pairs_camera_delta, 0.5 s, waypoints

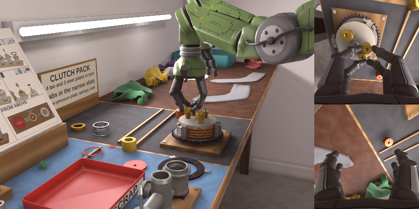R 148 -109 1194, 1 96 29, -81 18 -56, 126, tips 18 -74 147, 18 74 146, -18 74 146, -18 -74 147. L 96 6 964, 1 96 29, -95 -8 31, 19, tips 19 18 146, 18 -17 147, -18 -5 143, -18 7 143. Base. Camera 391, -1 -96 -29

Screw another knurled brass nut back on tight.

R: position x=+0 y=+0 z=+0 thumb thumb_x=+0 thumb_y=+0 thumb_z=+0 index index_x=+0 index_y=+0 index_z=+0 middle middle_x=+0 middle_y=-1 middle_z=+1 ring ring_x=+0 ring_y=+0 ring_z=+0 | L: position x=-13 y=+1 z=-1 rotation rx=-0.6 ry=-43.0 rz=-13.2 grip=+8 thumb thumb_x=+0 thumb_y=+5 thumb_z=+0 index index_x=+0 index_y=-4 index_z=+0 middle middle_x=+0 middle_y=-4 middle_z=+0 ring ring_x=+0 ring_y=+4 ring_z=+0
